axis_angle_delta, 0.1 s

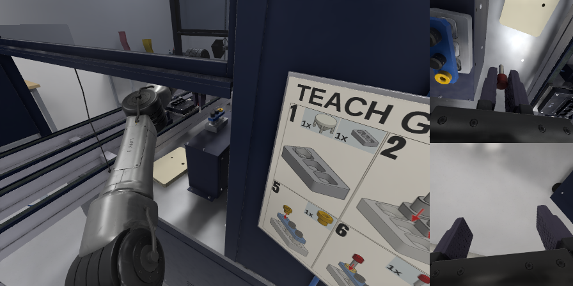R 221 -130 629, 0 0 -100, 0 100 0, 94. L 171 872 1080, 0 1 -100, -81 58 0, 15. Base. Head 85 33. Camera 168 89 1377, 7 84 -54, 100 -9 0

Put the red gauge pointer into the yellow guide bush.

right position: 0.0 0.0 0.0
left position: 1.2 -0.1 1.1; rotation: 0.09 1.00 0.00 0.5; gripper: 0.0
base: 0.0 0.0 0.0
